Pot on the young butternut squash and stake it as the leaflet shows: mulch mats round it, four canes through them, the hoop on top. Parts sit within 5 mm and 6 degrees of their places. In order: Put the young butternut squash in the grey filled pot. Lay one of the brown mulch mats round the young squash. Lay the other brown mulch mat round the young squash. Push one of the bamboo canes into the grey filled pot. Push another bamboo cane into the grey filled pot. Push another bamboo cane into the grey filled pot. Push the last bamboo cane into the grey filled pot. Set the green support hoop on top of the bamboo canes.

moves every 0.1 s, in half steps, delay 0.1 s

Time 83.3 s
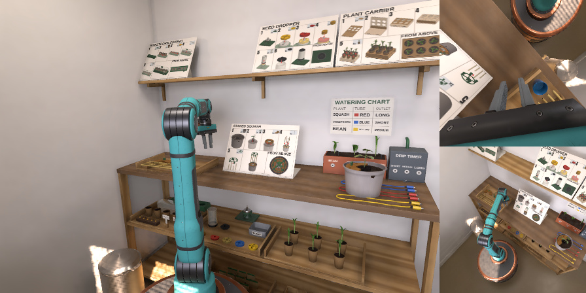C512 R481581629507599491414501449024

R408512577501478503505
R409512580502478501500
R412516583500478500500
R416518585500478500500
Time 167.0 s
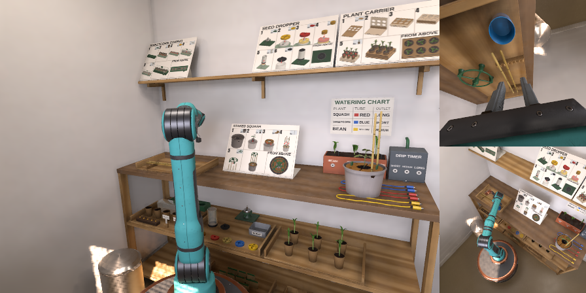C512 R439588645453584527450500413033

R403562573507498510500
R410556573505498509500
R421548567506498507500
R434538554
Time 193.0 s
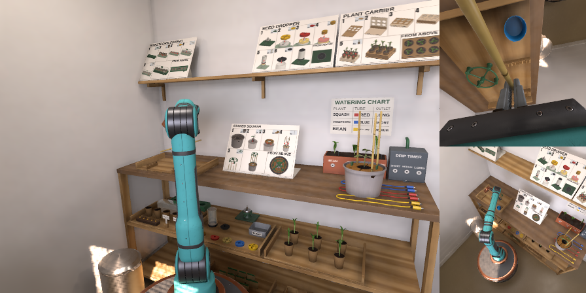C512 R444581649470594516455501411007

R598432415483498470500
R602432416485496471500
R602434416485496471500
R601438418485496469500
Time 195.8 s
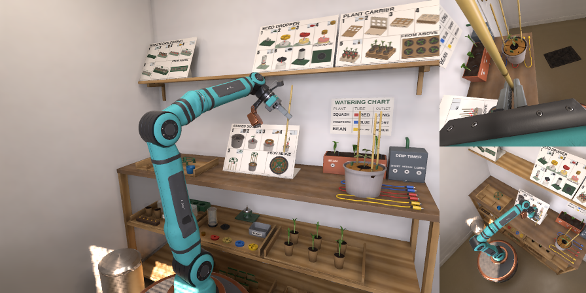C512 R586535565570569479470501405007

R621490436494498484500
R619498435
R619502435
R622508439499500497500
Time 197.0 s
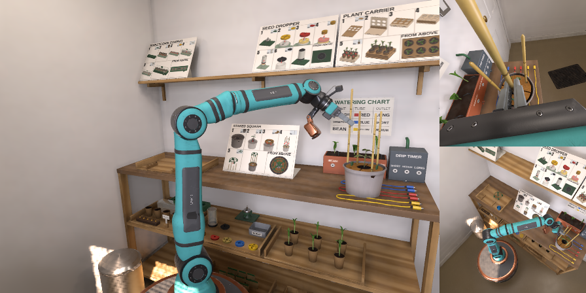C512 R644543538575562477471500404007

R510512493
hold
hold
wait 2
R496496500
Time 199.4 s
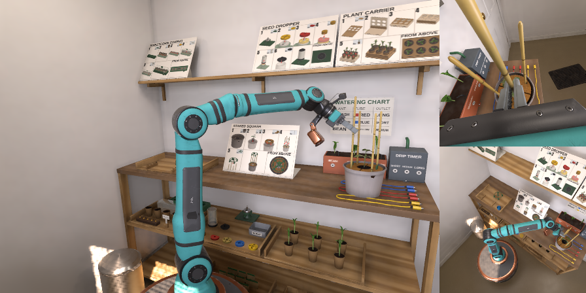C512 R646550536575562477471500404007

hold
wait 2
R496498498
R496500498
R496502498
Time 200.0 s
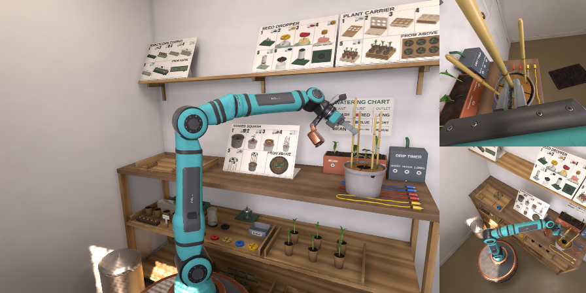C512 R646551536575562477471500404007

R498504499
R498504499
R497504501
hold
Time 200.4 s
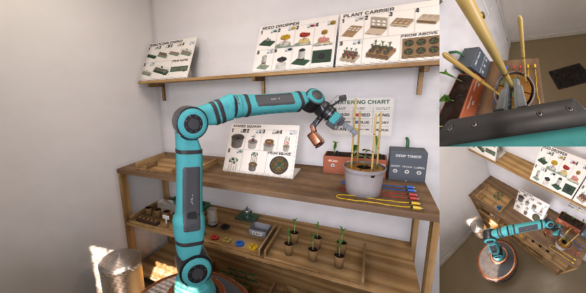C512 R646552536575562477471501404007

hold
R496498498
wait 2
R496500498
R496504498
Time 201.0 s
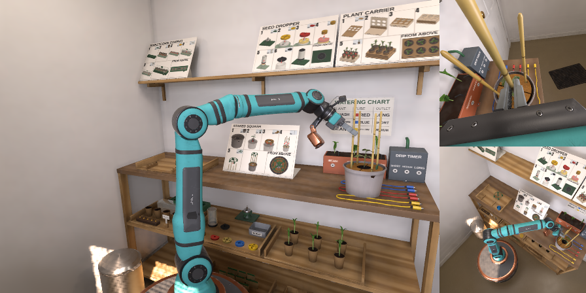C512 R646553536575562477471500404007

R496508498
R496512498
R497516497
R497518497
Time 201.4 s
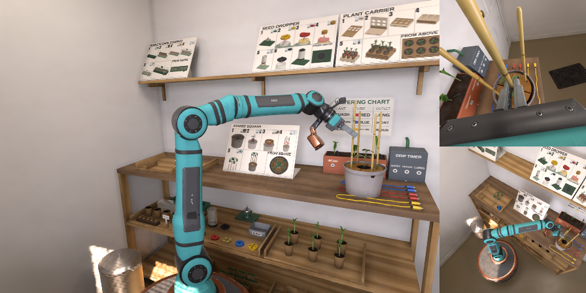C512 R646555536575562477471501404007

R497520497
R497520497
R496520498
R496520498
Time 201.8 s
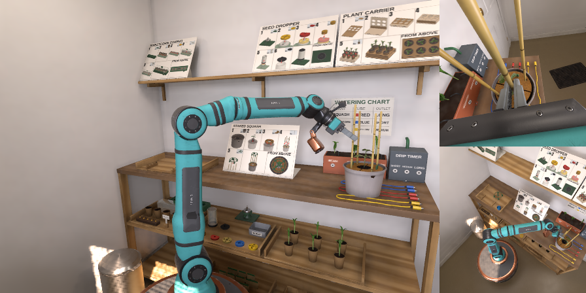C512 R646559536575562478471501404007

R496520498
R496522498
R496520498
R497520501
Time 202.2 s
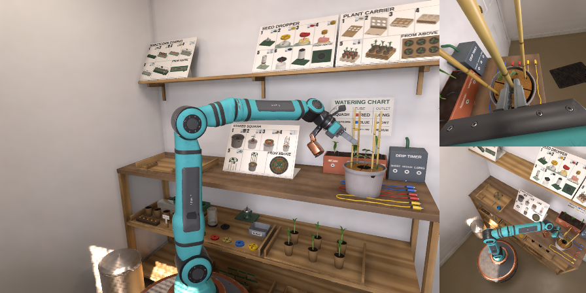C512 R646563536576562477471501404007

R497520501
R497518501
R497514501
R496508498
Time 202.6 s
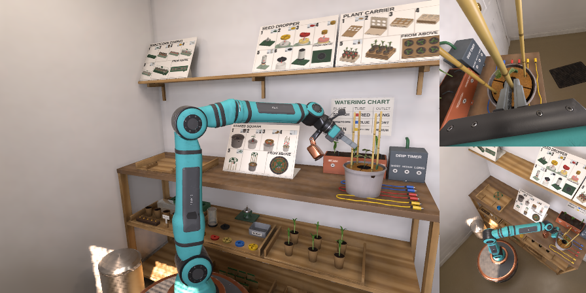C512 R646567536575561477471500404007

R496506498
hold
hold
R500506500499500502529
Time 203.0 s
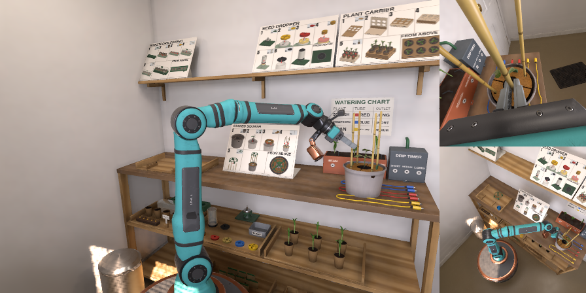C512 R646567536576561477471501404007

hold
hold
hold
R495494498
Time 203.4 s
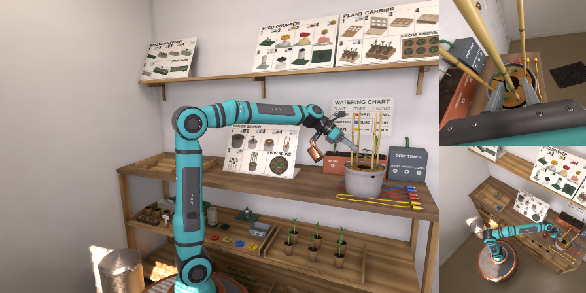C512 R646568536576561477471500404036

hold
hold
hold
R481484503
R464470508
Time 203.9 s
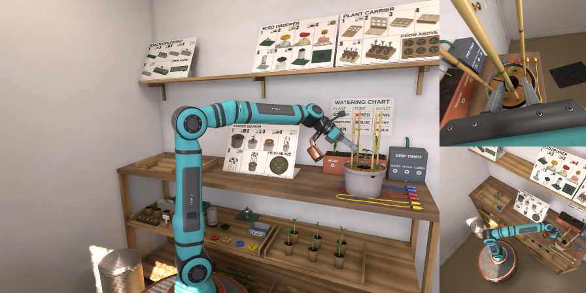C512 R646568536575561477471500404036

R440454517502500501500
R424446523501500503500
R404442529504502506500
R388442535504504511500
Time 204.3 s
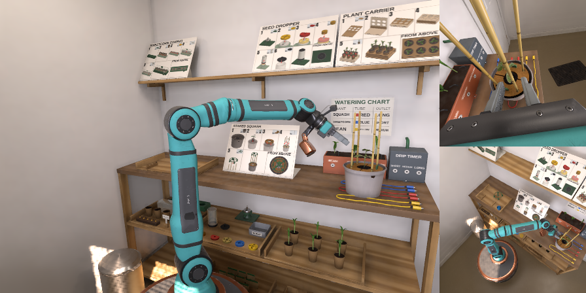C512 R636561539575562477471500404036

R376446541505504513500
R374454546505504518500
R376464551506506520500
R378474557508506521500
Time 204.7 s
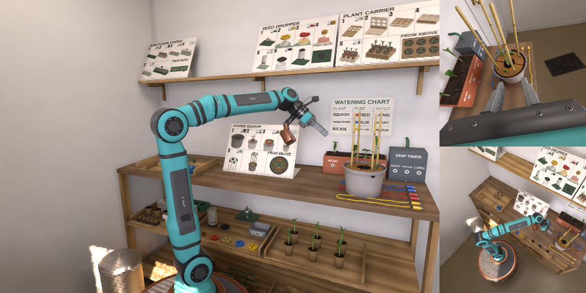C512 R615552546569569477468500405036

R378484566509506524500
R376488569511504525500
R373490572512504527500
R373492572511504529500
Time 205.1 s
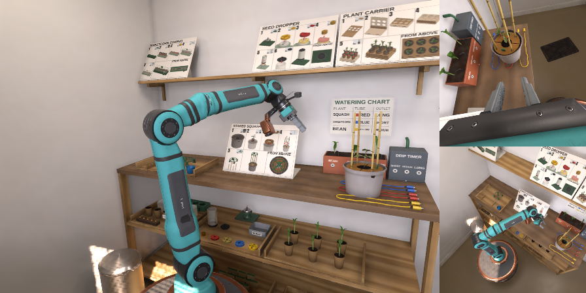C512 R594549558558578479465501406036

R373494572511504529500
R375496573513506530500
R374494575513506530500
R373492576513504530500
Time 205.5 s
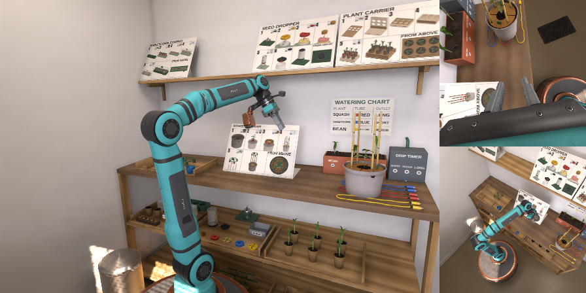C512 R572548570544588483462501408036

R371492576513504530500
R371490571513504530500
R372488569513504530500
R374490570513504530500
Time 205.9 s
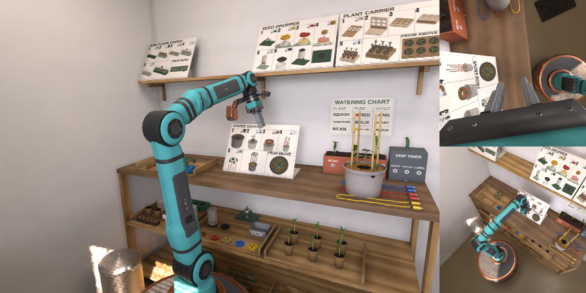C512 R550547583528595489459501409036

R375492573513504530500
R378496576514504528500
R380508582514504528500
R381520589514504528500
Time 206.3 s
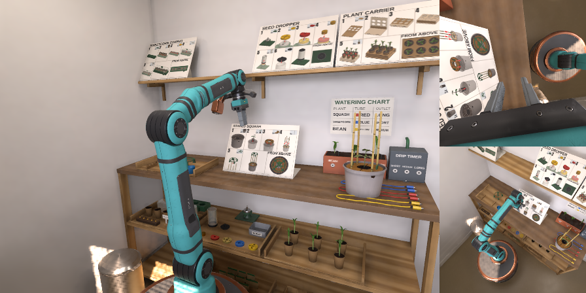C512 R529546596512599495457501410036

R387530594514502528500
R393534596514502528500
R395540595515502529500
R396542593515502529500
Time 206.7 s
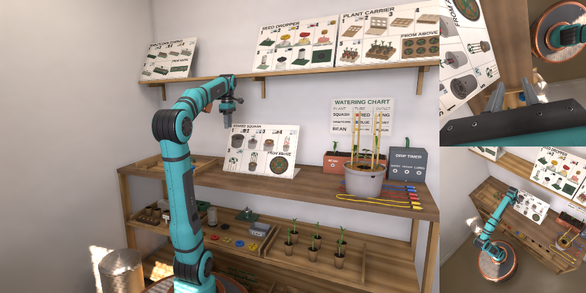C512 R510551612496600502455500411036

R396542593515502529500
R395540595514502526500
R396538598514502526500
R396536598516502527500
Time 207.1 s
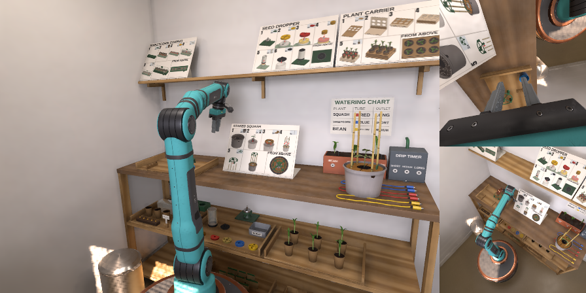C512 R492558629481598510454500411036

R397536596515502529500
R397536592515502529500
R398538590514502528500
R400540591514502526500
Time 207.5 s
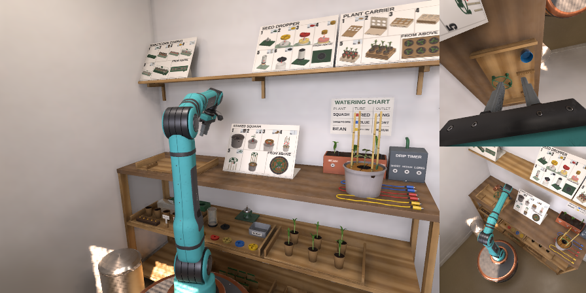C512 R474565645466592518453500412036

R407546589513502524500
R414554588512502521500
R426564590511502518500
R434572593509502515500
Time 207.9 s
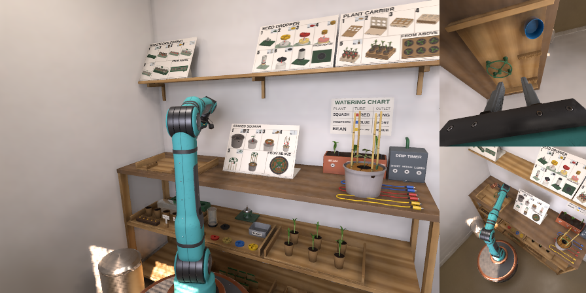C512 R458573661454585525452500412036

R439580595508502512500
R440586594507500510500
R446584590506500507500
R452578581506500507500
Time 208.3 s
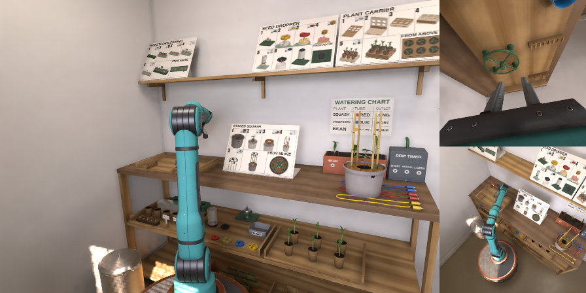C512 R447587677449581528452500412036

R463564567
R471552549504500506500
R485530528
R494514513
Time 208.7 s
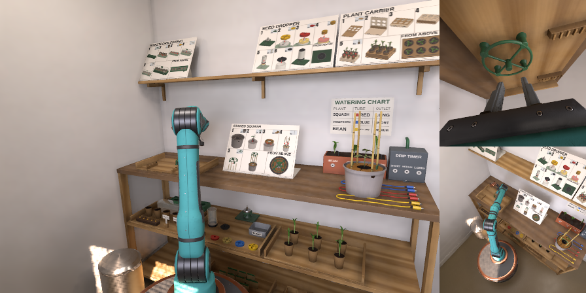C512 R440599688446579529452500412036

hold
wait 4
R502496496
R504496495
hold
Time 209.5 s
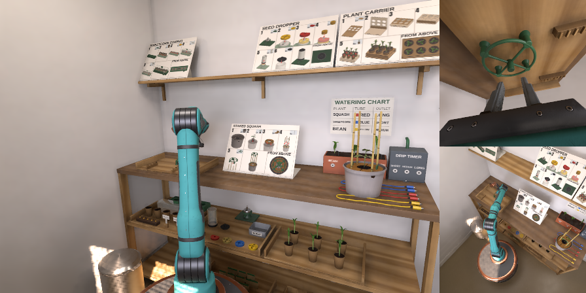C512 R440600689446579530452500412036

hold
hold
R502502496
R502508495
R502516495
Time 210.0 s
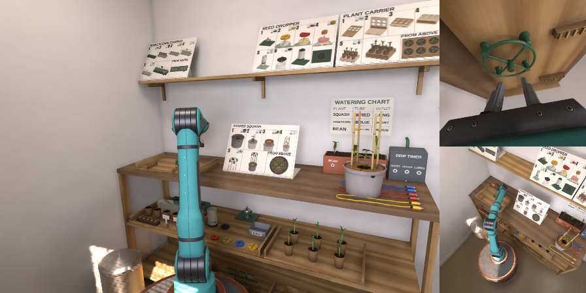C512 R440600689446579530452500412036

R502518495
R502522495500502500500
R502524495
R501524494
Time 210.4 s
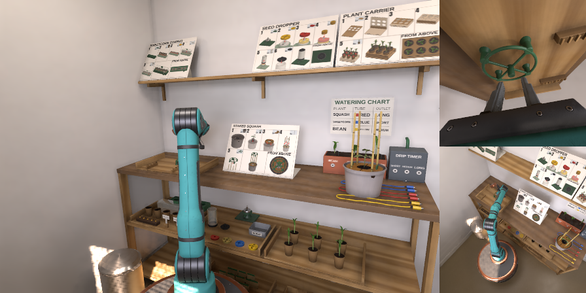C512 R440603689446579530452500412036

R500520496
R500516496
R501514494
hold
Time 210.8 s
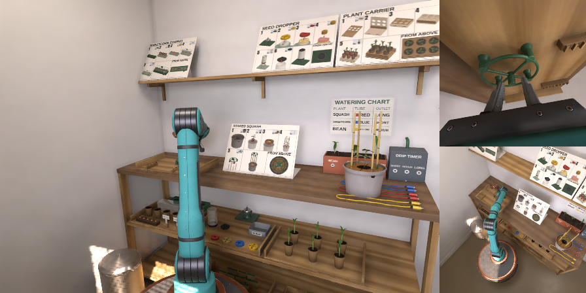C512 R440608688446579530451500413036

hold
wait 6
R501498498
R503500499
R502502501
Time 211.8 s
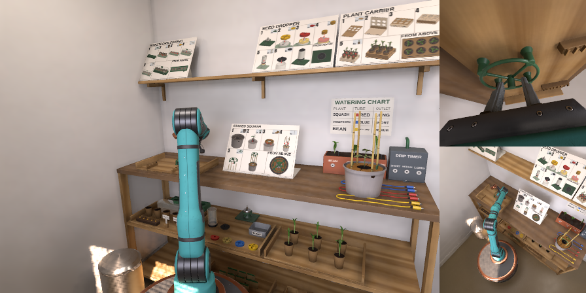C512 R440609688446579530451500413036

R500502500
R499502502
hold
R500498500
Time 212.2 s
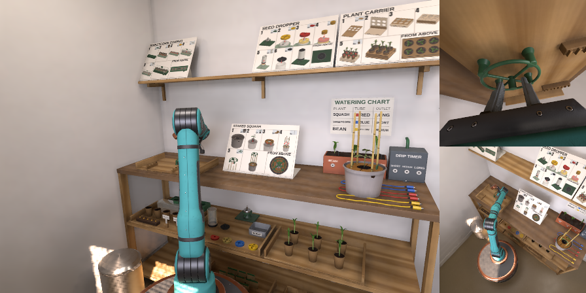C512 R440610688446579530451500413036

hold
hold
hold
R501498498500500500465
hold
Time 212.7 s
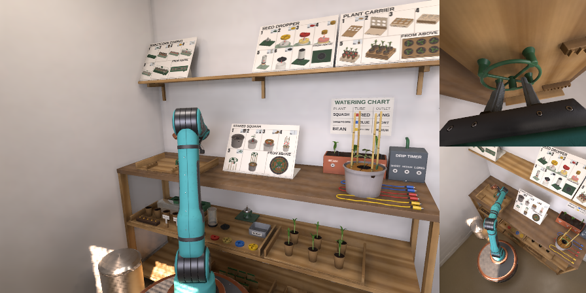C512 R440610689446579530451500413036

hold
hold
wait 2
R502474496
R502450495
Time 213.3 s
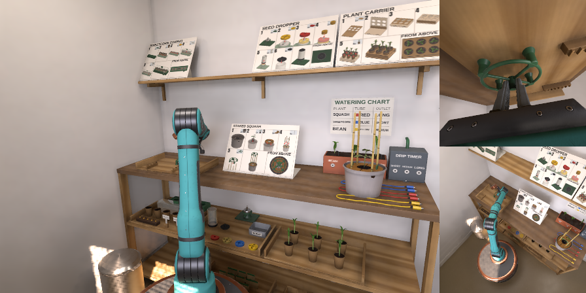C512 R440610689446579530451500413014

R507424485501502498500
R512412474500504500500
R521402454500506500500
R527398435500508500500
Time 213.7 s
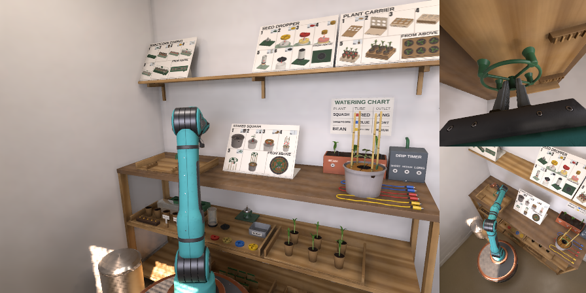C512 R441598686447579531450500413014

R537402418500510500500
R542408412500512500500
R545412406500512500500
R546412404500512500500
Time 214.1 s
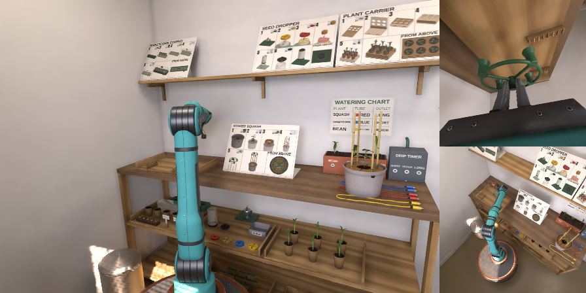C512 R448582673449579534445500417014

R545414400500512500500
R548416399500514500500
R551420402500516500500
R555422404500516500500
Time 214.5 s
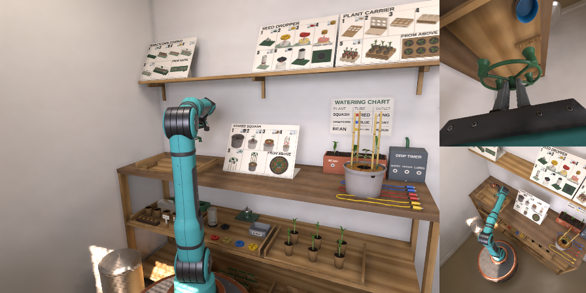C512 R456567656451578538438500421014

R564428408500518500500
R574432410500520500500
R583438413501524498500
R591444416499526497500
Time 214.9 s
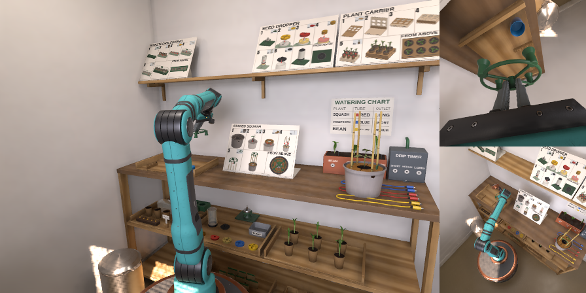C512 R467555640455578544430500429014

R596446418499528497500
R600448420498528499500
R602448421500528500500
R603448419500528500500
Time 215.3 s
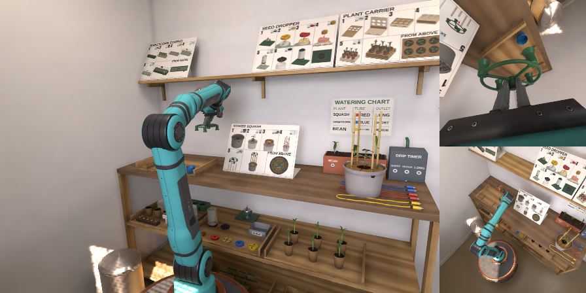C512 R484545626463578550419500441014

R602450421499530497500
R602450421499530497500
R601450418499530497500
R602450415498528499500
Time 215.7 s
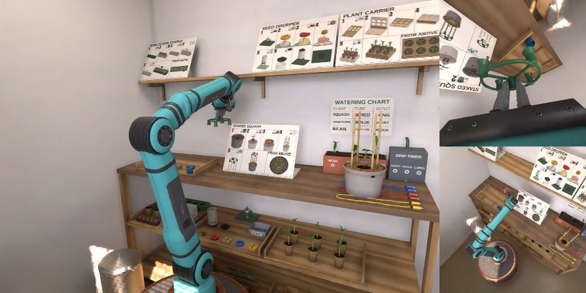C512 R502537612473578556410500456014

R602448415499528497500
R602450416499530497500
R605454423499530497500
R610456427498532499500
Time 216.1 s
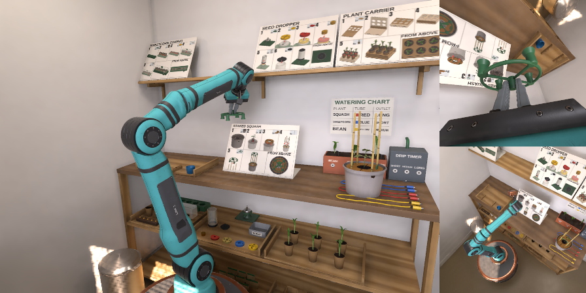C512 R519528598483578560404500472014

R618462433498532499500
R623466437500534500500
R627474439501536498500
R629476442501536498500
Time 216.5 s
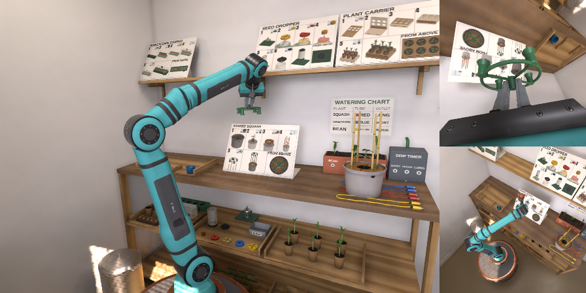C512 R540522586494578562400499491014

R628476441499536497500
R628474441498536499500
R627474439498536499500
R630474436498536499500
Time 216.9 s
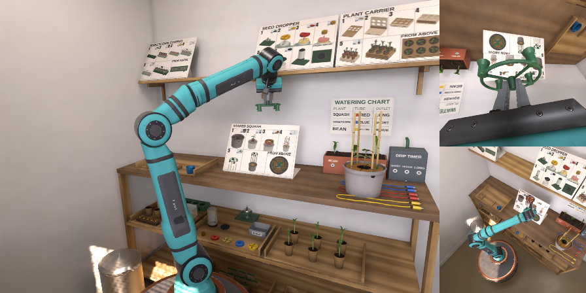C512 R561517576508578562401499513014

R631474434499536497500
R631474434499536497500
R629474438501536498500
R628474440501536498500
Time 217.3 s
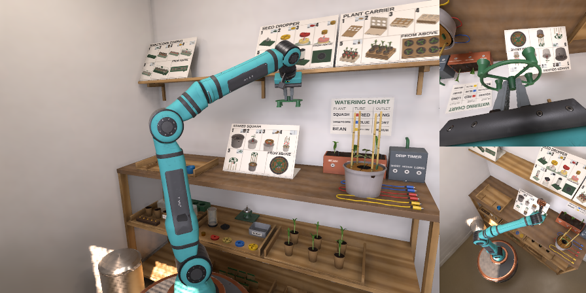C512 R584513565520579558406500534014

R629478442501534498500
R629482442499532497500
R630488445498528499500
R631492448498526499500
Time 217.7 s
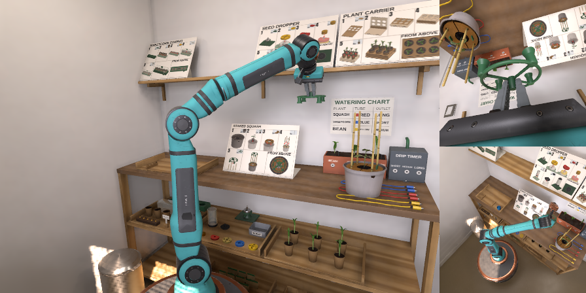C512 R606510555532578553414500552014

R634494451500522500500
R636498452501518498500
R635502454501516498500
R633510455499514497500
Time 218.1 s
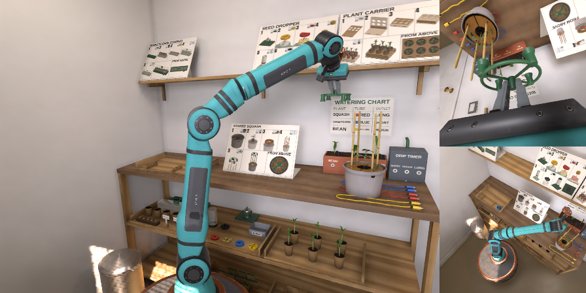C512 R630509546538579549422499562014

R620516462499512497500
R607520467499512497500
R585524473
R564526476501506498500
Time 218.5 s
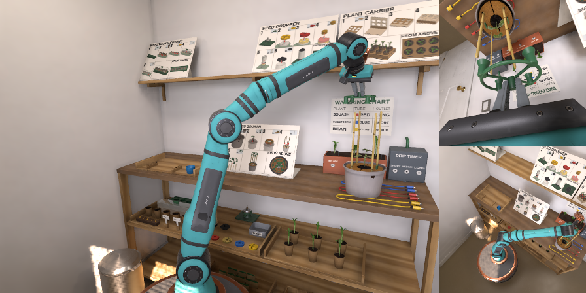C512 R651512539542579545426500568014

R536518483
hold
R499498497
hold
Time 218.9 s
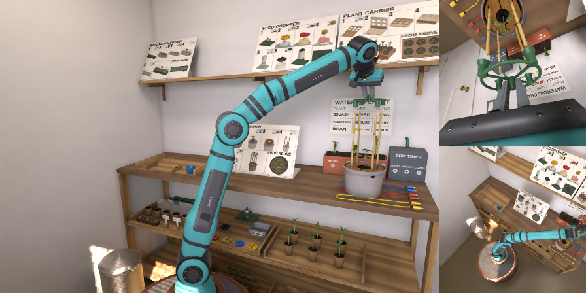C512 R658515537543578545428500569014

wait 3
R496496500
R493496501
hold
hold
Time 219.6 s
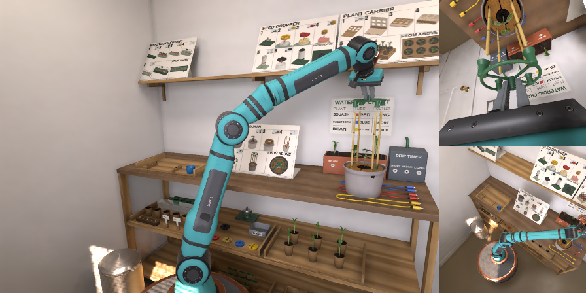C512 R658515537543578545428500569014

hold
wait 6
R496500500
R496504500
R497508503
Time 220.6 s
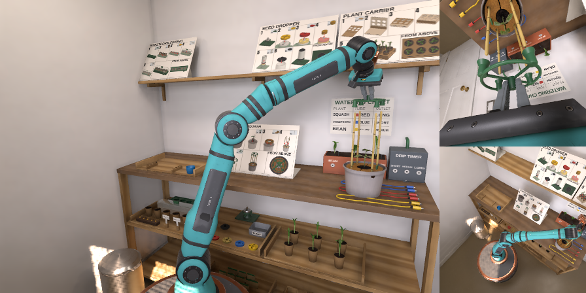C512 R657516537543578545428500569014

R497512503499500502500
R498512505
R498512504499498502500
R498510504
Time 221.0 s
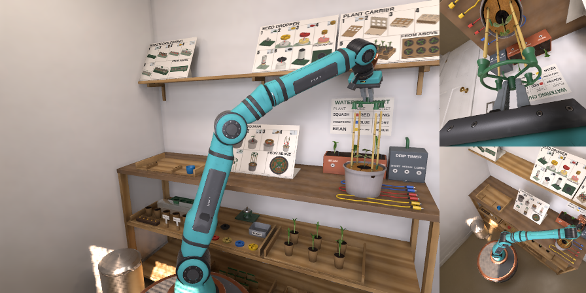C512 R657518538542579545428500569014

R497508501
R497504501
hold
hold
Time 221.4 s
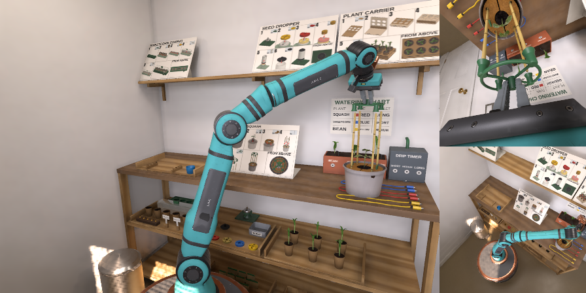C512 R658520539542579545427500568014

R496498498
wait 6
R496498498
R496500500
R496502500
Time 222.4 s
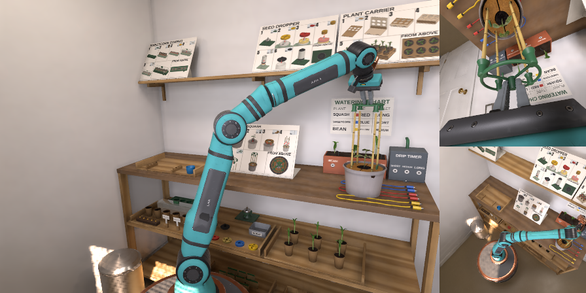C512 R658520539542579545427500568014

R496504500
R496506498
R498506499
R496506498
